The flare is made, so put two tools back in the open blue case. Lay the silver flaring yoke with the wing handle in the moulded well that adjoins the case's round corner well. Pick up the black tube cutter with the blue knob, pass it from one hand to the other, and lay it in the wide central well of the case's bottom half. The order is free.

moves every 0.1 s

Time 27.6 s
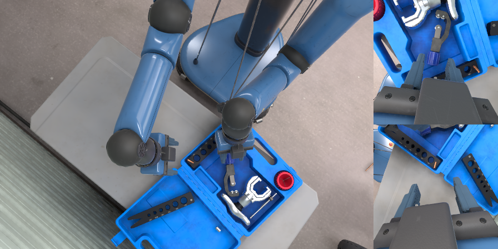C580 R490712263537593497496498400066e489669341 L531732264505592462401500486042e578717336

hold
hold
hold
hold
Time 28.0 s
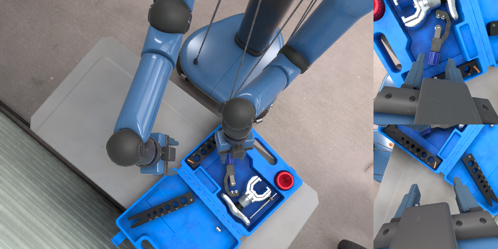C580 R490712263537593497496498400066e489669341 L531732264505592462401500486042e578717336

done
